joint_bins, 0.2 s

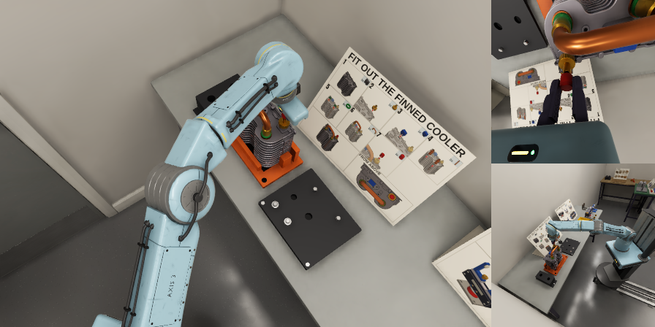R joints -11 60 -45 46 9 90 -7, 764 -72 256, 13 -11 -98, 63 77 0, 18. Torso joints 577. Base. Camera 233 -139 1081, 40 12 -91, 30 -95 0

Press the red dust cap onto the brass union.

128 128 128 128 128 128 127 0 128 128 128 128
